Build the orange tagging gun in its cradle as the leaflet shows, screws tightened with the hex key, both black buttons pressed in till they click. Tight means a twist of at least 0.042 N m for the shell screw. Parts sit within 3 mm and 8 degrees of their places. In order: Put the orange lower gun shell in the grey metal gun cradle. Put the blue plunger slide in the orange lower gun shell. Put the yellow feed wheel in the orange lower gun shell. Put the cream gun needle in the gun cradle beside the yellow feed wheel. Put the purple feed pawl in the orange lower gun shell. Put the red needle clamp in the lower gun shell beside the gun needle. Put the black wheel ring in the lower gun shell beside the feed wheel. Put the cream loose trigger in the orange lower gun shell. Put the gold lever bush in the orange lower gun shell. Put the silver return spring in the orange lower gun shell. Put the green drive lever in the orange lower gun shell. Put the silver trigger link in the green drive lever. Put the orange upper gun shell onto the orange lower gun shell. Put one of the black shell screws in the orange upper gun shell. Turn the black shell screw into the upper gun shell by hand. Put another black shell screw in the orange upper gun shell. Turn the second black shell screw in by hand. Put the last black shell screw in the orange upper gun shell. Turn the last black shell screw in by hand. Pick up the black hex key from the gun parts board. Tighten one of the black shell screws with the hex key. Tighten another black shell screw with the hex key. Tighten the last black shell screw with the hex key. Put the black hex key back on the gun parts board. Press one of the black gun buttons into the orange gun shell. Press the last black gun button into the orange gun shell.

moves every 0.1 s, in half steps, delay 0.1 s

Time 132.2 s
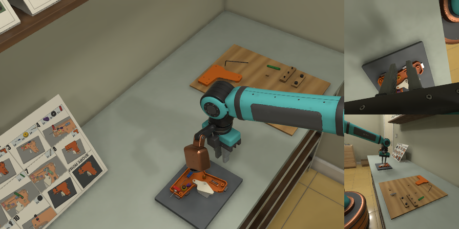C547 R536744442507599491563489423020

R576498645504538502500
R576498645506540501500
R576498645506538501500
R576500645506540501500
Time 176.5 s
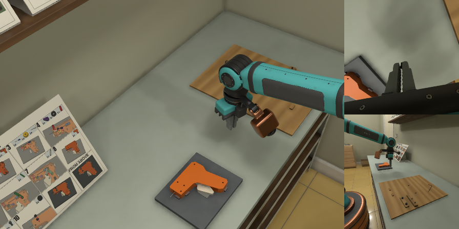C547 R537743459500600500582500558006

R400498372498468501500
R402498371498468501500
R400498372498468501500
R402500371497468503500
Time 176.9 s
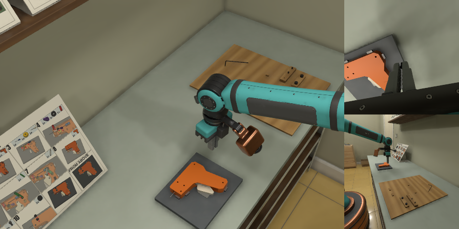C547 R520743438500600501570500572006

R403500376497470503500
R406502380497470503500
R418508394498474501500
R433516413498478501500
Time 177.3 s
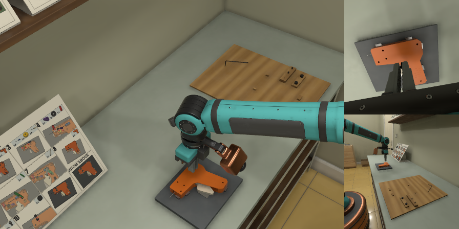C547 R503744416500600500555500583006

R456524440498484501500
R474528465498490501500
R490524485
hold
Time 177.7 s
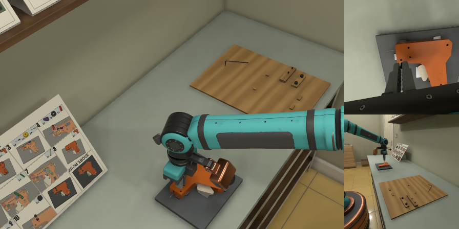C547 R499748410500600499550501586006

hold
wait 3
R503496500
R504496502
hold
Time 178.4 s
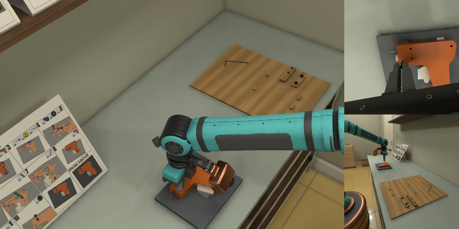C547 R499748410499600499550501586006

hold
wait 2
R503502500
R503506500498500501500
R503508500
